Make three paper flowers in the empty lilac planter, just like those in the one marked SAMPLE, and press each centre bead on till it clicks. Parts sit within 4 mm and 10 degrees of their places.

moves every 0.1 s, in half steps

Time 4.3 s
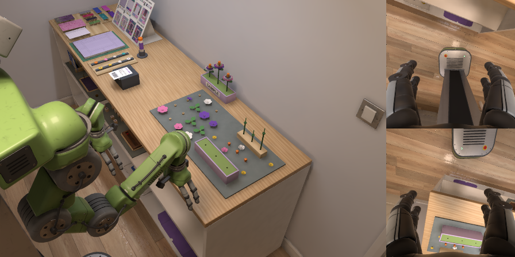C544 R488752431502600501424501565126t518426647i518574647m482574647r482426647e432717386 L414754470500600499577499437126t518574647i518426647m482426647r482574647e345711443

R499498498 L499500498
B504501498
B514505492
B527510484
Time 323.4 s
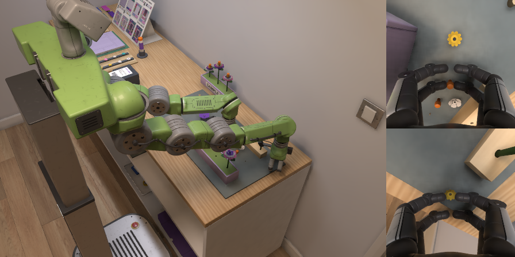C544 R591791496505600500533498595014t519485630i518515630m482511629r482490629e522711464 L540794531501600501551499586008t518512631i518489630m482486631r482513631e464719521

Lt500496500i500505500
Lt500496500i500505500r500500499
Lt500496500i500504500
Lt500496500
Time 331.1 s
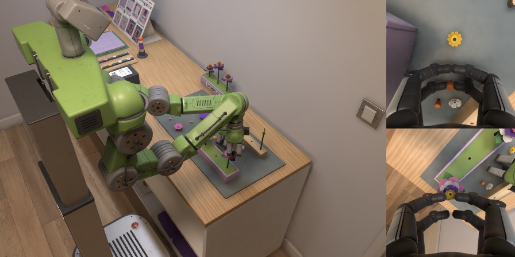C544 R542752482511599500516498599013t519486631i518515630m482511629r482490629e477722446 L540794531501600501551499586000t518508630i518495630m482487630r482513630e464719521

hold
hold
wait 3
R497502500
R497506500
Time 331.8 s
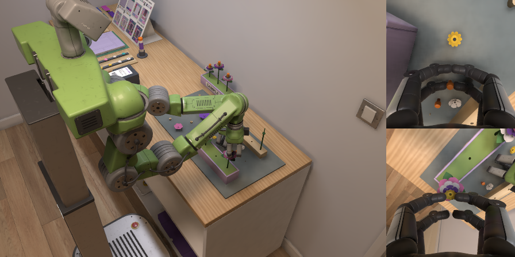C544 R542753482511599500516498599013t519486631i518515630m482511629r482490629e477722446 L540794531501600501551499586000t518508630i518495630m482487630r482513630e464719521

R497508500
R499506502t500501499
Rt500501500i500499500
R497500500t500499500i500501500m500501500r500499500
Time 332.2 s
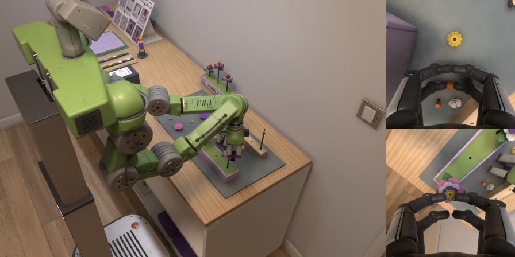C544 R542754482511599500516498599013t519485631i518515630m482511629r482490629e477723446 L540794531501600501551499586000t518508630i518495630m482487630r482513630e464719521

Rt500498500i500502500m500502500r500498500
Rt500497500i500503500m500503500r500497500
Rt500494500i500506500m500508501r500491501
Rt500496500i500504500m500508501
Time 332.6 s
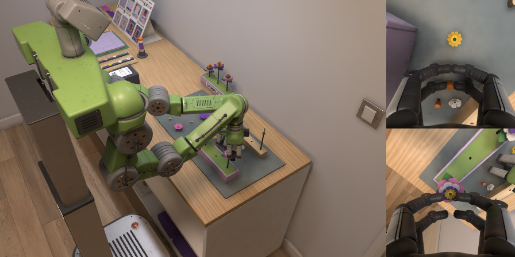C544 R542754482511599500516498599020t519482631i518518630m482514629r482486629e477723446 L540794531501600501551499586000t518508630i518495630m482487630r482513630e464719521

hold
Rr500497501
hold
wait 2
R497492500 L496496499
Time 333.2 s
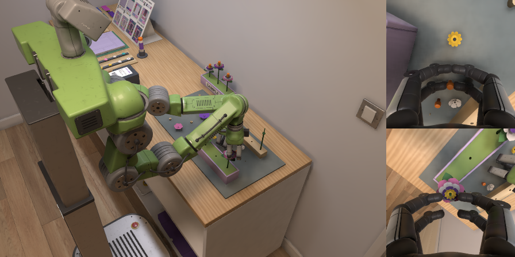C544 R542754482511599500516498599025t519480631i518520630m482520630r482480631e477723446 L540794531501600501551499586000t518508630i518495630m482487630r482513630e464719521

R497486500 L496492499
R497478500 L496490499
R496474499 L497486500
R501470491 L496484499
